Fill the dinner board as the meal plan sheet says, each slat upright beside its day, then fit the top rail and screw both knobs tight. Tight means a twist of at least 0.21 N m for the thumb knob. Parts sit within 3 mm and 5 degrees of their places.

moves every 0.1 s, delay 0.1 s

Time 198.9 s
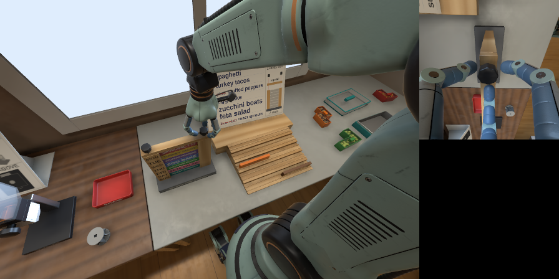C555 R496604331500600500504500400039t500472647i523514647m476514646e542505267

R500500500500470500500
R500500500500489500500
hold
hold
Rt500506500i494497500m505497500
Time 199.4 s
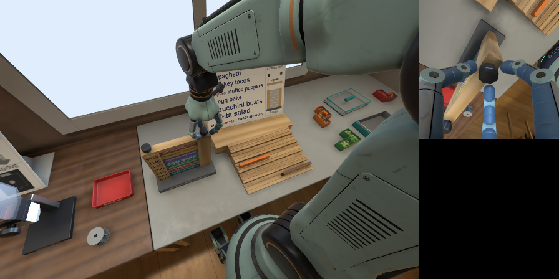C555 R496604331500600500540500408039t500472647i523514647m476514646e542505267

Rt500512500i490494500m510494500
Rt500507500i495497499m505497500
Rt500503498i495497497m504497498
Rt500508495i488492492m509494494
Rt500515492i481488488m516491490
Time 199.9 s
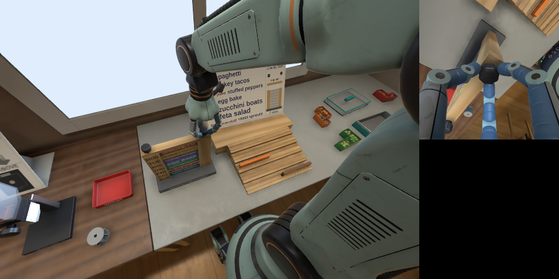C555 R496604331500600500540500408024t500478646i518510646m484509645e542505267

R500499499500504500500
R500499499500523500500i482490490m514493492
R500499499500544501500t500512494i484491491m511494494
R500499499500553501500t500514493i482490490m513493493
R500499499500556500500
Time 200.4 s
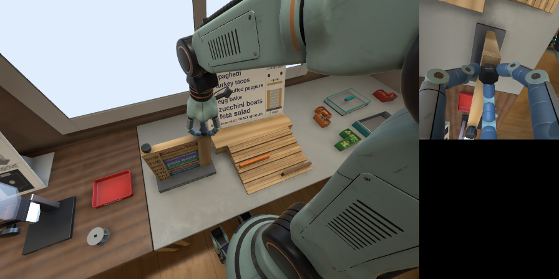C555 R496604331500600500487500401023t500478646i517510646m484508645e542505267

R500499499500556500500i483490490
R501499499499555500500
R501499499499556501500
R500499499500556500500i484489490m515494492
R500499498500557500500
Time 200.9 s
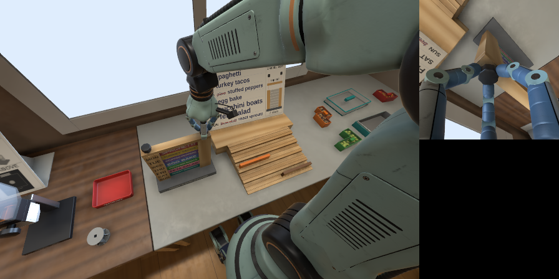C555 R496605332500600500404500471023t500479646i516510645m484508645e542505267

R500499498500557501500
R501499498499556501500
R500499498499556500500
R500499498500556500500
R500499498500556501500i485488491
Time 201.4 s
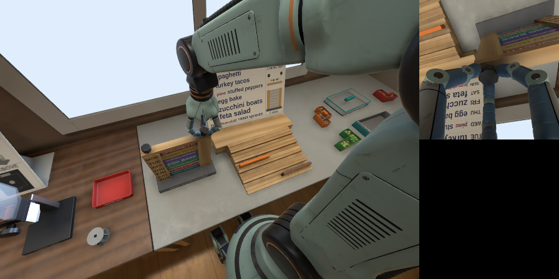C555 R496605332500600500420500560023t500479645i516510645m484509645e542505267

R500499498500556501500
R499499498499556501500
R499499498499556501500
R499499498500557500500
R499499498500557500500i484488490m515490491
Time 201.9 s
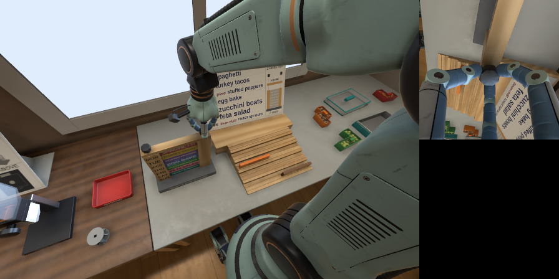C555 R496605332500600500512500599023t500480645i517510646m484511645e542505267

R499499498500556501500
R499499498500556501500
R499499498499556501500
R499499499499556501500
R499499499500557500500i482487489m513490492
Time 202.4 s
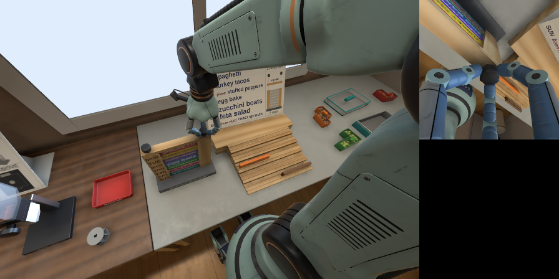C555 R496605332500600500596500530023t500480645i518510646m485510644e542505267

R499499499500557500500
R499499499500556501500
R499499499500556501500
R499498499500552500500
R499498499500533500500
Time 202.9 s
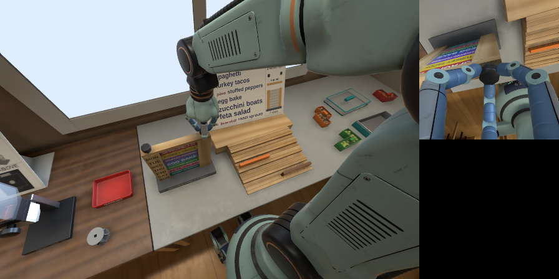C555 R496605331500600500581500442023t500479645i518510646m485509644e542505267

R500499499500512500500t500513494i482489489m512492493
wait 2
Rt500510496i486492493m509494495
Rt500503499i495497498m503498499
Rt500499500i501500500m499501500
Rt500497500i503501500m497502500
Ri502501500
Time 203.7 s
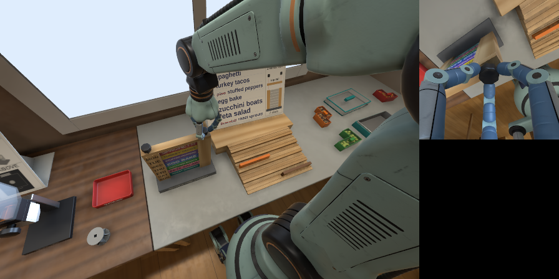C555 R496604331500600500575500434029t500476646i521510646m483510645e542505267

hold
hold
Ri501501500m498501501
R500500500500496500500t500499500i502502500m497502501
R500500500500477500500t500498500i502502500m496502501
R500500500500456500500m497502501
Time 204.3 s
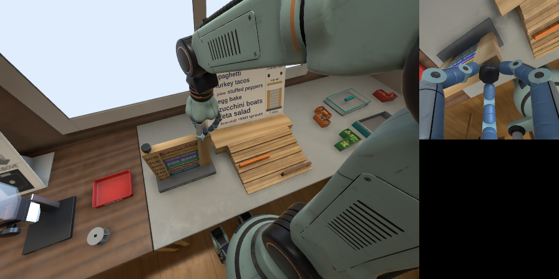C555 R496604331500600500579500439033t500475646i522512646m480512645e542505267

R500500500500446500500t500498501i501501500
R500500500500445500500t500499501m498501501
R500500500500444500500
R500500500500445499500
R500500500500445499500
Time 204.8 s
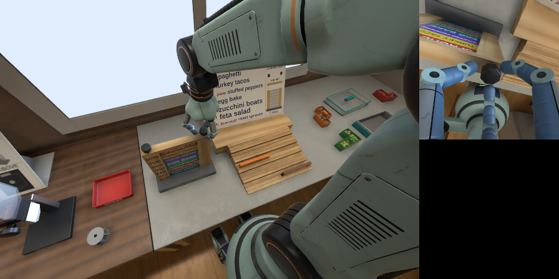C555 R496604331500600500590500543038t500473647i523513646m477514647e542505267

R500500500500445500500
R500500500500445500500
R500500500500444500500
R500500500500444500500
R500500501500445500500
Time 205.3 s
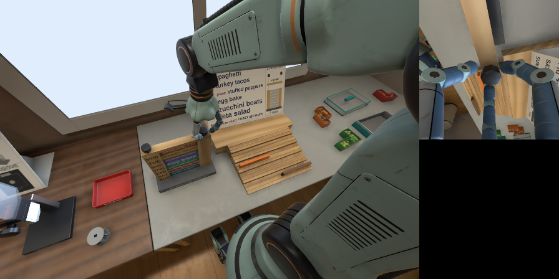C555 R496604331500600500518500598038t500473647i523513646m477514647e542505267

R500500500500444499500
R500500500500445499500
R500500500500445500500
R500500500500445500500
R500500500500445500500
